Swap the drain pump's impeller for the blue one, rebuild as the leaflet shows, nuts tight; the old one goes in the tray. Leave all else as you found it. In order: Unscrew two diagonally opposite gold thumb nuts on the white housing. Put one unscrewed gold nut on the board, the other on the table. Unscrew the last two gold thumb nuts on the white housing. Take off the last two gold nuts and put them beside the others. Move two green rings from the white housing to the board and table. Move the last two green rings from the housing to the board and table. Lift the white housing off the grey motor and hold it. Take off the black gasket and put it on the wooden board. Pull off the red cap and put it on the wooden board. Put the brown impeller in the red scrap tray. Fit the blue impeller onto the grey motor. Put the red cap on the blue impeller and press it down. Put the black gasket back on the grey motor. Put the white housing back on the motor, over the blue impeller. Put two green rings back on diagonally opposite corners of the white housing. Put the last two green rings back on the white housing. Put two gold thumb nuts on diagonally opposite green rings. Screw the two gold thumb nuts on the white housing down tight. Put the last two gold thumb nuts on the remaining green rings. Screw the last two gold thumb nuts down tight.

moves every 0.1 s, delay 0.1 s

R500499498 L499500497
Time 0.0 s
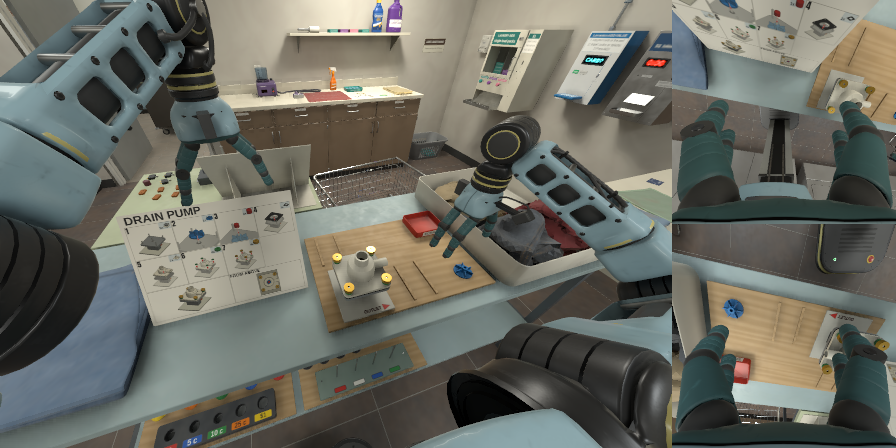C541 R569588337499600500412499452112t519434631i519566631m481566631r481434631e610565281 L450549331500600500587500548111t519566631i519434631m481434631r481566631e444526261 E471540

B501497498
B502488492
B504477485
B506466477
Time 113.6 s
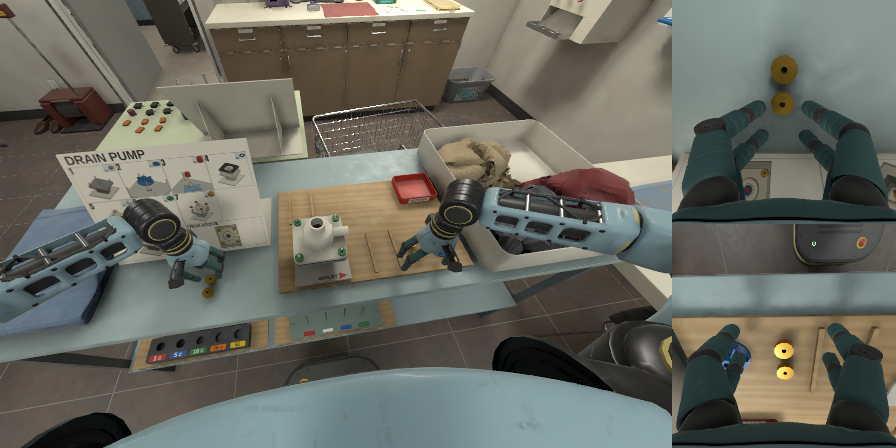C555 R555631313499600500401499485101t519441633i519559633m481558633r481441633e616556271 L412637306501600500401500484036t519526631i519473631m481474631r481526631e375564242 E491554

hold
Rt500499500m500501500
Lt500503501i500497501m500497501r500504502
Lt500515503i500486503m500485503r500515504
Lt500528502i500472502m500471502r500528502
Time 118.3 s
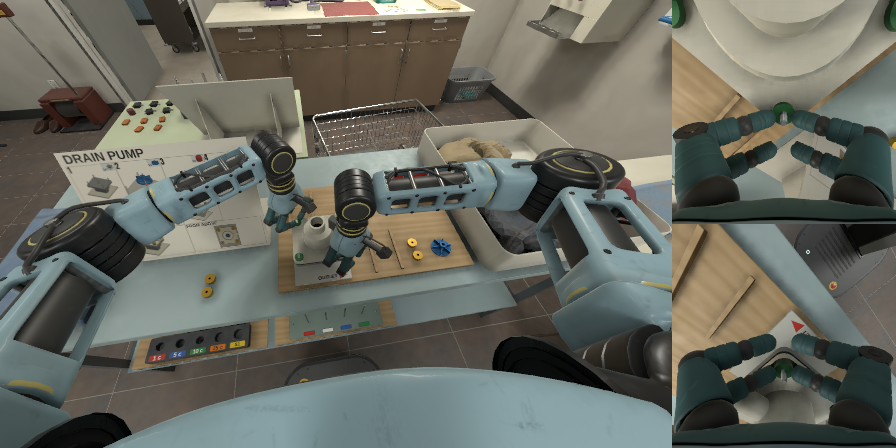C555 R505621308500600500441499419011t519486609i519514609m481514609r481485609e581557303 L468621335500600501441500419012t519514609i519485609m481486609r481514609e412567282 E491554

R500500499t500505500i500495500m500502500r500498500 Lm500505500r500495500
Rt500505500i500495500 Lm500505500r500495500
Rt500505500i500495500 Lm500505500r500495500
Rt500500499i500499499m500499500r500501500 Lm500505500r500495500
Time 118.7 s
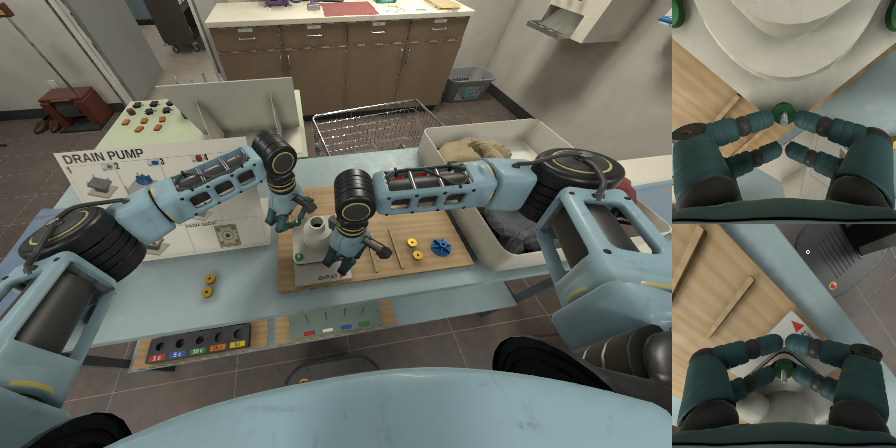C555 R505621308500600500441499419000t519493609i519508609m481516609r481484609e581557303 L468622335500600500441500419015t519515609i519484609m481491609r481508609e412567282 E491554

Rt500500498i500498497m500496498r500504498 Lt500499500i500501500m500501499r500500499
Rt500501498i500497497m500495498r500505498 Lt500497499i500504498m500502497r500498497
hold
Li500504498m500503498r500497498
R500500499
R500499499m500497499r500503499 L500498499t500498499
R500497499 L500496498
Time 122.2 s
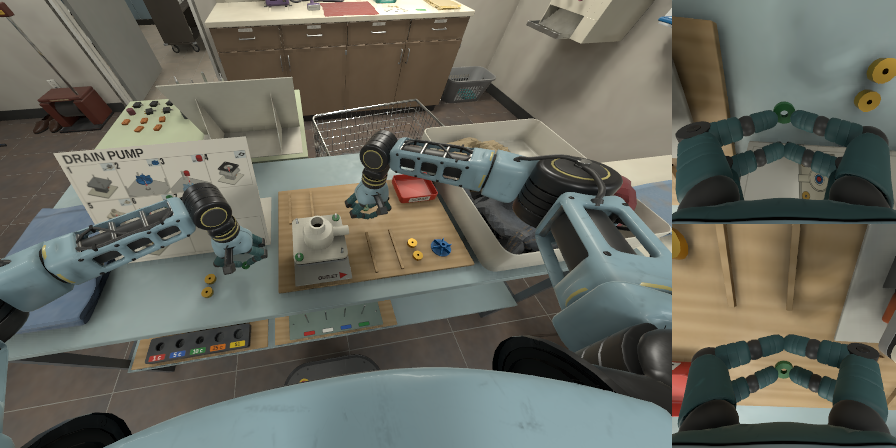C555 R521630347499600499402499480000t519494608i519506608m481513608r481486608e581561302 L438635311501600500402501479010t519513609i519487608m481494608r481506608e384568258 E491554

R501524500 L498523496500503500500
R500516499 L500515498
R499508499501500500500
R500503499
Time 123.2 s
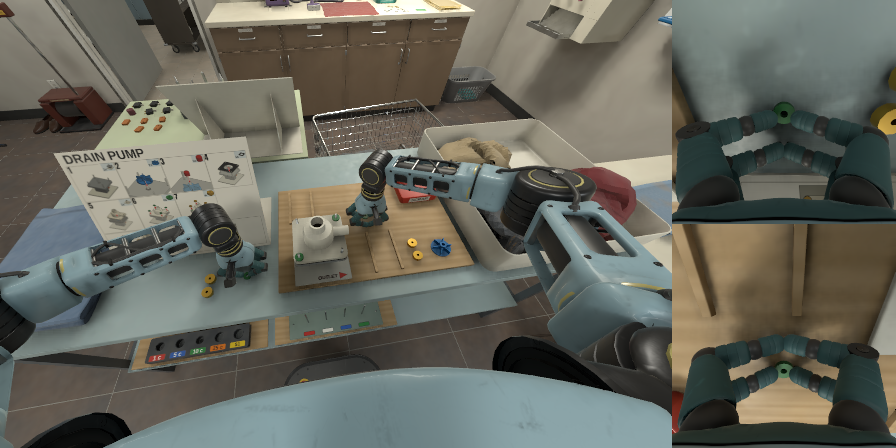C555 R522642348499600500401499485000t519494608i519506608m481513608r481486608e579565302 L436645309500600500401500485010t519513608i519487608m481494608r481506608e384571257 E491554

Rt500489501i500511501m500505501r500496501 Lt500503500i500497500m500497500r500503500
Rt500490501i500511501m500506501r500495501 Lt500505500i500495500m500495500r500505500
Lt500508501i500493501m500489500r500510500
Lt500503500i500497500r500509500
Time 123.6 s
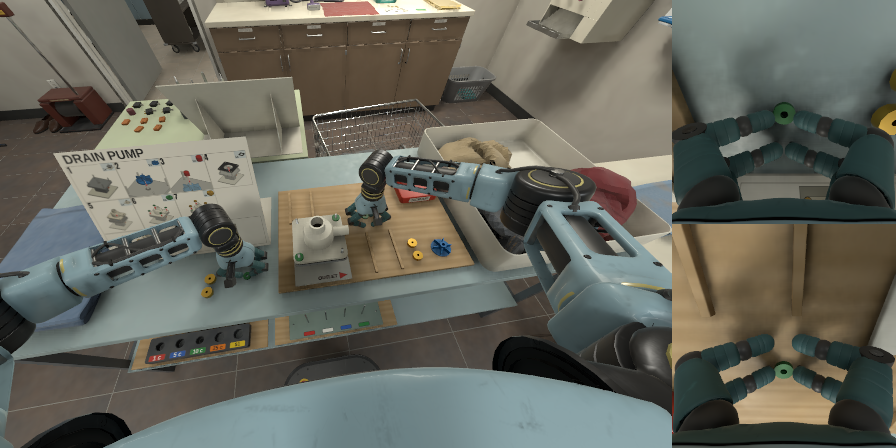C555 R522642348499600500401499485017t519483609i519516609m481517609r481483609e579565302 L436645309500600500401500485017t519517608i519483608m481490609r481510608e384571256 E491554

Rt500499500 Li500499500
Lt500499500i500501500
hold
hold
R500494499 L500492499
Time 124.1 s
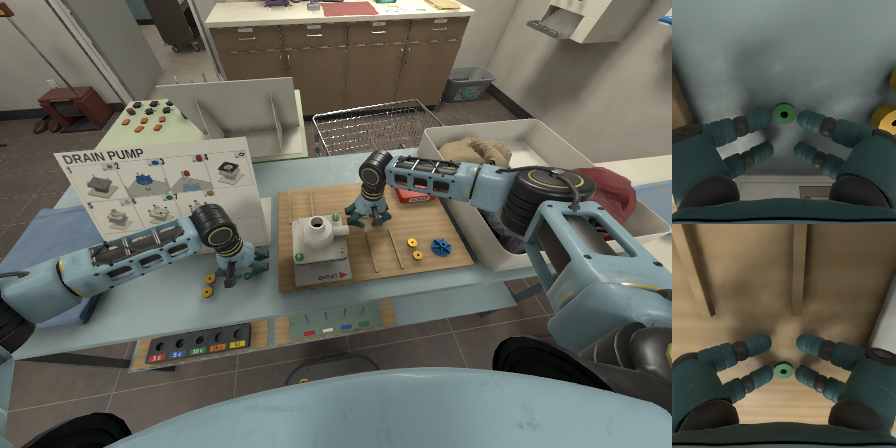C555 R522642348499600500401499485021t519482609i519518609m481519609r481481609e579565302 L436645309500600500401500485021t519519609i519482609m481482609r481518609e384571256 E491554

R500486499 L500483498500501500500
R499474498500503500500 L504468498500504500500
R498464497500506500500 L510455497500509500500
R491453494500514500500 L523446495500516500500e502482513
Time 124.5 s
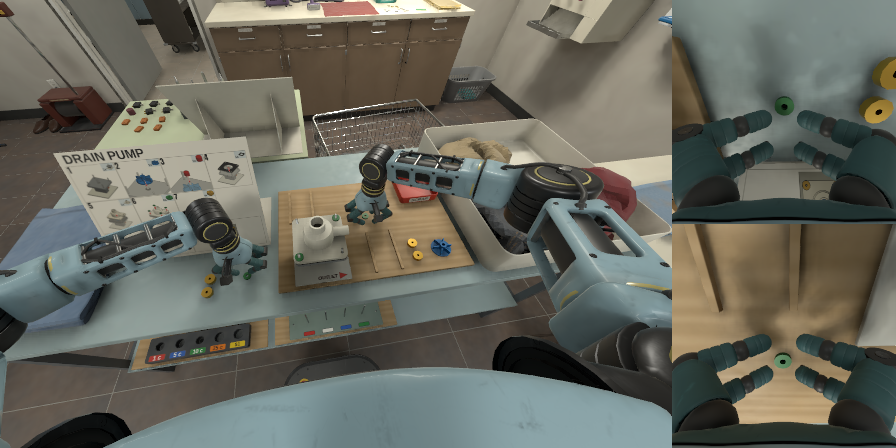C555 R521636348499600500401499487021t519482609i519519609m481519609r481481609e580563302 L437638309500600500401500487021t519519609i519482609m481482609r481518609e383569256 E491554

R481446490500522500500 L537442491500524500500
R469445486500532500500e487479508 L551446488500530500500
R459449483500539500500 L560452486500535500500
R457463482499541500500 L565465486499537501500
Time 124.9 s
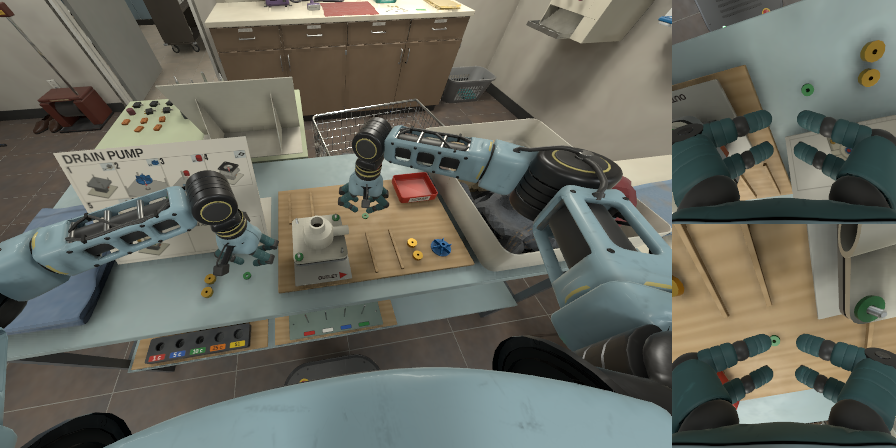C555 R514618345499600501401499515021t519482609i519519609m481519609r481481609e580557304 L449619306500600501401500515021t519519609i519482609m481482609r481518609e385564262 E491554

R460479484499538500500 L564478487499537501500
R471496489499530500500 L551494491499530500500
R483507493500520500500 L533506495500521499500
R493509496 L517509498500512499500
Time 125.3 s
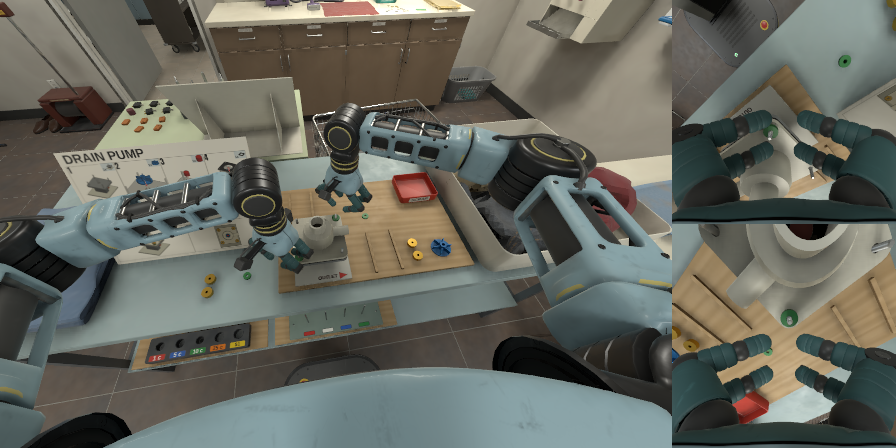C555 R501612340500600500416500554021t519482609i519519609m481519609r481481609e571554307 L469613303499600500415500553021t519519609i519482609m481482609r481518609e398562275 E491554

R497506497
R499502498500501501500
hold
L500500499
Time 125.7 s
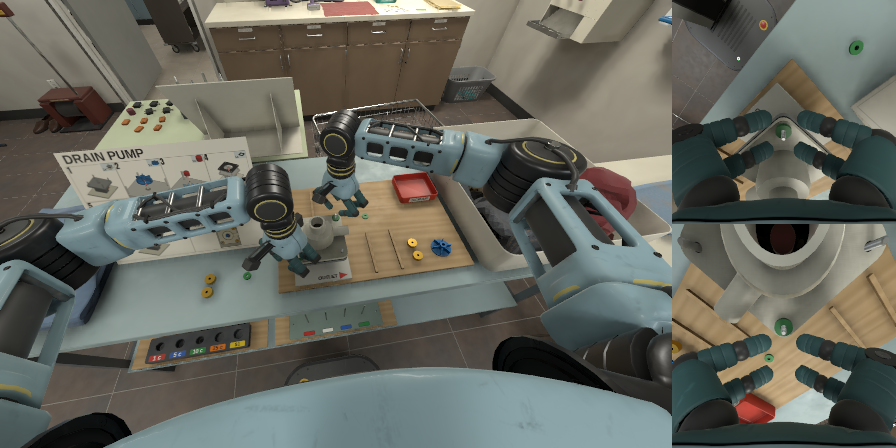C555 R500614340500600501419499559021t519482609i519519609m481519609r481481609e569555307 L472615303500600500419500559021t519519609i519482609m481482609r481518609e401563277 E491554

hold
R501505500 L500505499
R500512500 L500511499
R500517499 L500515499
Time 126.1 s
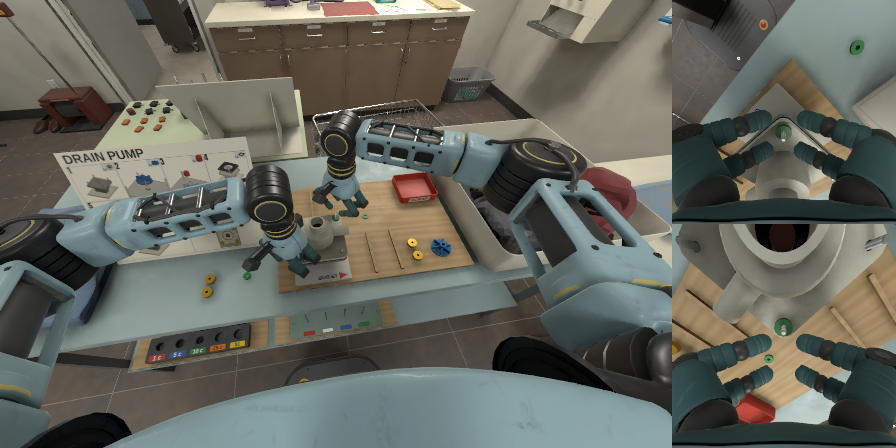C555 R500615340499600500419499559021t519482609i519519609m481519609r481481609e569556307 L472616303500600500419500559021t519519609i519482609m481482609r481518609e401564277 E491554

R500516499 L500515499
R500512499 L500511499
R500508499 L501508499
hold
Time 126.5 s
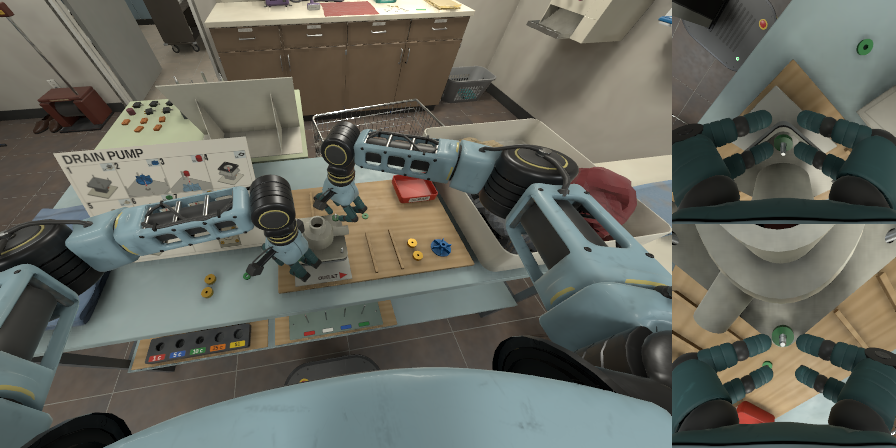C555 R500620340499600500419499559021t519482609i519519609m481519609r481481609e569558306 L472620303500600500419500559021t519519609i519482609m481482609r481518609e401566276 E491554

R500502499
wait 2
Rt500503500i500497500m500497500r500503500 L500500499t500497500i500503500m500503500r500497500
R500499498t500505500i500495500m500495500r500505500 L500501499t500495500i500504500m500505500r500496500
R500499498501500499500 Li500504500r500496500
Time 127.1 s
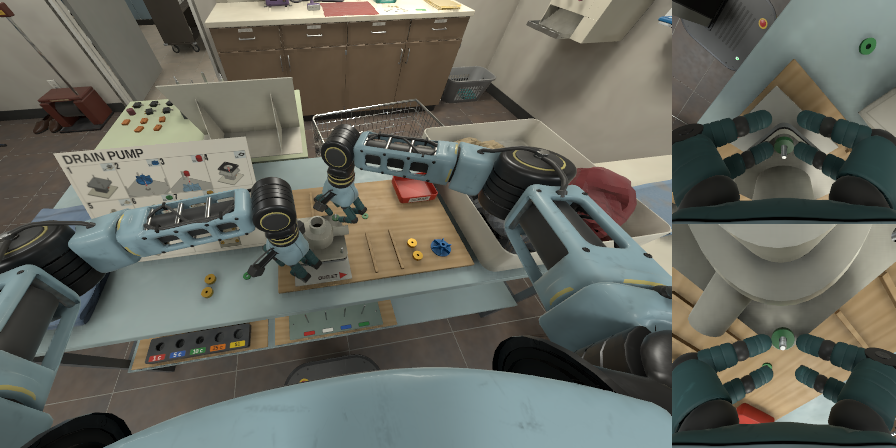C555 R500621340499600500419499559020t519482609i519518609m481519609r481482609e569559307 L472621303500600500419500559020t519518609i519482609m481482609r481517609e401566276 E491554

Rt500499500i500501500m500495500r500505500 Lt500495500i500504500m500500501r500500501
Ri500501500m500495500r500505500 Lt500495500i500504500m500499500
R500500499500500500500t500499500m500495500r500505500 Li500504500r500501500
Rm500495500r500505500 Lt500495501i500504501
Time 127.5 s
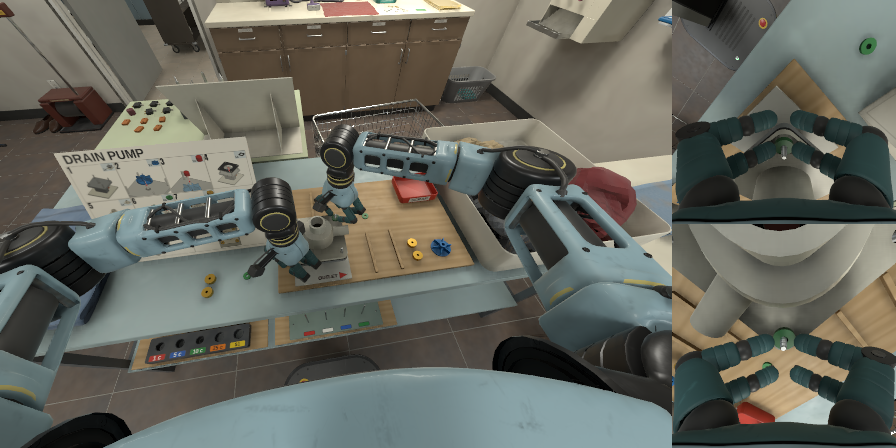C555 R500621340500600501419499559017t519484609i519517609m481513609r481487609e569559307 L472621303500600500419500559008t519512609i519487609m481484609r481516609e401566276 E491554

Rm500495500r500505500 Lt500495500i500504500
Rm500495500r500505500 Lt500495500i500505500
Ri500499500m500500499r500500499 Li500505500
Rt500502499i500496498m500499498r500501498 Lt500500499i500501500m500501500r500499500
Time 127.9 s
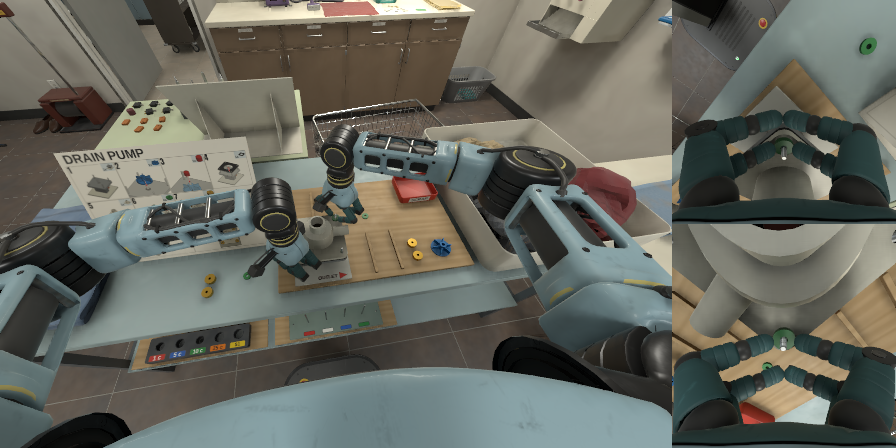C555 R500621340500600501419499559017t519484609i519517609m481507609r481493609e569559307 L472622303500600500419500559000t519506609i519492609m481484609r481516609e401567276 E491554

Rt500503498i500495497m500498497r500502497 Lt500499498i500502497m500503498r500497498
Rt500503498m500497498r500503498 Lt500498498i500503497m500504498r500496498
Ri500497499 Lm500504498r500496498
R501498498 L500498499
R501497498i500498500 L500496499
R500494498t500501500 L500493499t500498499
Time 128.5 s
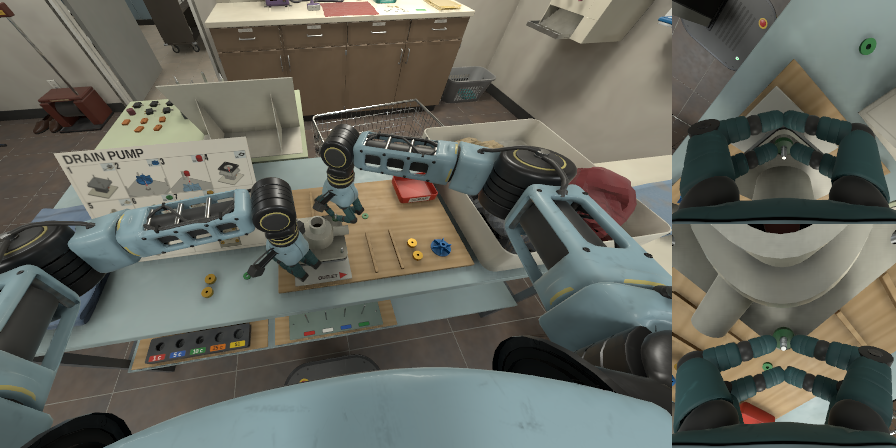C555 R500621340500600501419499559011t519486607i519513608m481507608r481494608e569559307 L472621303500600500419500559000t519506608i519493608m481487607r481514607e401566276 E491554

R499491499i500498499m500497499r500503499e499493501 L500491499
R500489499 L500489499m500502499
R501488498t500502500 L499488499t500498499i500503498r500498499
R501488498 L500488499
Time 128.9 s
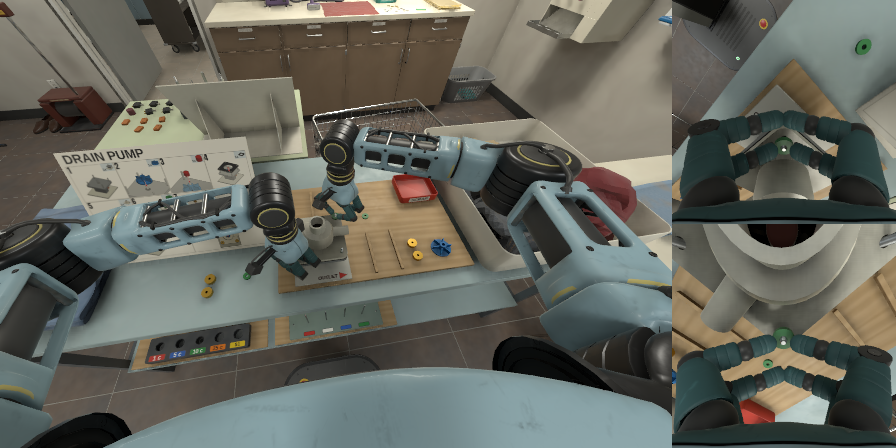C555 R500618339500600501419499559011t519486608i519513608m481506608r481494608e569557307 L472618303500600500419500559000t519505608i519493608m481487607r481514607e401565276 E491554

R500489498i500497498 L500489499
R500493499t500502499m500497498r500503498
R500496499 L500496499
hold
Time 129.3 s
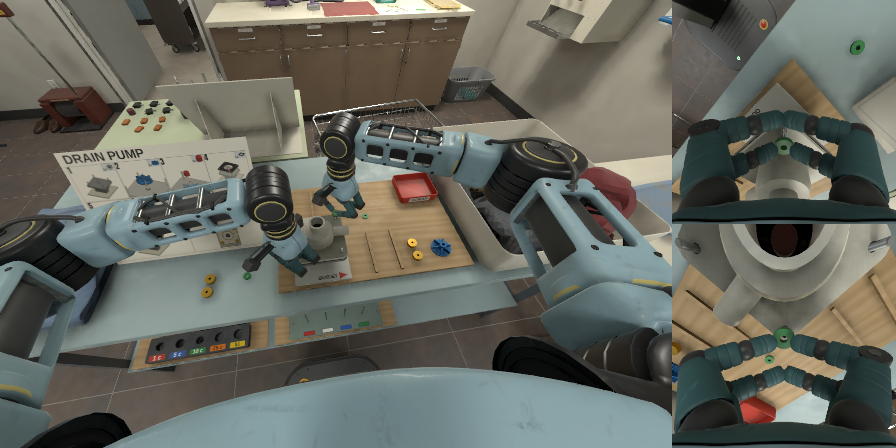C555 R500615339500600501419499559011t519487608i519513608m481506608r481494608e569555307 L472615303500600500419500559000t519505608i519493608m481487607r481514607e401564277 E491554

hold
hold
R502494500500498500500 L499494498500498500500
R506489501500496500500 L497490497500495500500
R515488504500491500500 L490489495500491500500
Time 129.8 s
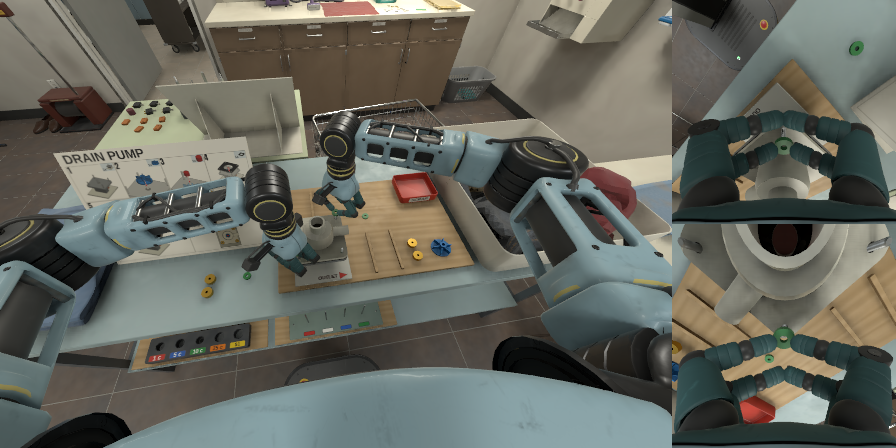C555 R500614339500600501419499558011t519487608i519513608m481506608r481494608e569555307 L472614302500600500419500558000t519505608i519493608m481487607r481514607e401564277 E491554

R526491506500487500500 L483493493500486500500
R538498509500482500500 L475499491500482500500
R547504511500479500500 L469506489500479500500e474498478
R553510512500478500500 L465512487500478500500
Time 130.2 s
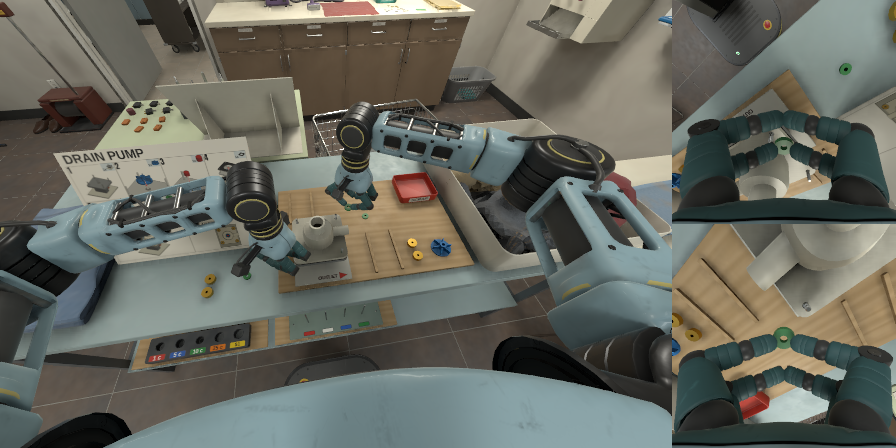C555 R510611342499600501410499544011t519487608i519513608m481506608r481494608e575554305 L466612300501600500410500544000t519505608i519493608m481487607r481514607e396563274 E491554

R555515513500477499500 L462517486500478500500
R555520513500477499500e528503486 L461522485499477500500
R555525513500477499500e526505485 L461527485499477501500
R553531513500478500500e522507486 L462535485499477501500
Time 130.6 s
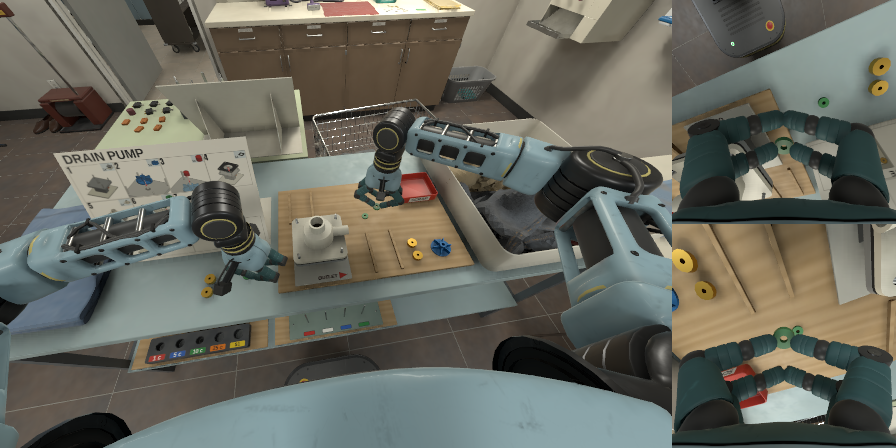C555 R529617347499600501402499518011t519487608i519513608m481506608r481494608e587555300 L453619296501600500402501518000t519505608i519493608m481487607r481514607e386563263 E491554

R549536512500479500500e517509488 L465542487500478501500
R541541510500481499500 L471546490500481500500
R531542508501484499500 L478546493500485500500
R520538505501489499500 L486540495500490500500
